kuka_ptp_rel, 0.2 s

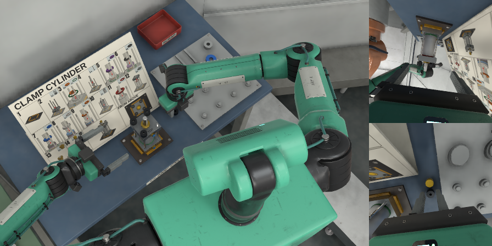R joints 61 32 -89 98 -117 79 56, 531 -115 19, 0 1 -100, 21 -98 -1, 29. L joints 44 64 -84 114 -5 21 55, 463 134 138, 26 -94 -21, 96 26 0, 110. Torso joints 763. Base. Camera -90 230 1436, 36 -22 -91, -46 -89 4

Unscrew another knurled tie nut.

R: PTP_REL {A1 1.28, A2 0.67, A3 0.88, A4 2.05, A5 1.25, A6 1.92, A7 0.67}
R: GRIP(32.7)
